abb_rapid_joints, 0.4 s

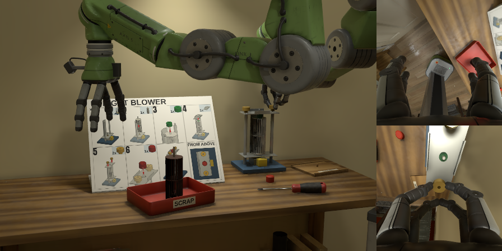R joints 28 31 24 64 98 162 96, 533 -484 1082, -5 -13 -99, 93 -37 0, 19, tips 19 -17 146, 18 18 146, -18 5 141, -18 -5 141. L joints 11 -8 90 32 116 152 -138, 516 279 1116, 0 0 -100, 45 -89 0, 126, tips 18 74 147, 18 -74 147, -18 -74 147, -18 74 147. Torso joints 841. Base. Camera -372 916 1298, 68 -71 -18, -72 -69 0
T_ROB_R: MoveAbsJ [28.5,30.6,24.2,64.2,98.2,162.1,96.3], vmax, fine, tool0;
T_ROB_R: g_MoveTo 19.2;
T_ROB_R: Set_thumb [18.8,-17.4,146.3];
T_ROB_R: Set_index [18.4,17.9,145.9];
T_ROB_R: Set_middle [-18.4,4.7,141.4];
T_ROB_R: Set_ring [-18.4,-5.3,141.1];
T_ROB_L: MoveAbsJ [10.9,-7.8,90.5,31.8,116.4,152.3,-138.0], vmax, fine, tool0;
T_ROB_L: g_MoveTo 126.1;
T_ROB_L: Set_thumb [18.4,74.0,146.6];
T_ROB_L: Set_index [18.4,-74.1,146.5];
T_ROB_L: Set_middle [-18.4,-74.1,146.5];
T_ROB_L: Set_ring [-18.4,74.1,146.5];
Set_torso [840.8];
Set_base [0.0,0.0,0.0];

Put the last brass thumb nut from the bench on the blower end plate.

T_ROB_R: MoveAbsJ [28.7,29.2,36.5,47.7,96.6,165.4,138.4], vmax, fine, tool0;
T_ROB_R: g_MoveTo 4.8;
T_ROB_R: Set_thumb [18.7,9.3,133.7];
T_ROB_R: Set_index [16.4,-19.5,125.0];
T_ROB_R: Set_middle [-18.4,-16.8,128.7];
T_ROB_R: Set_ring [-18.4,16.3,128.4];
T_ROB_L: MoveAbsJ [10.9,-7.6,90.4,31.7,116.4,152.3,-138.0], vmax, fine, tool0;
Set_base [0.1,0.0,0.0];
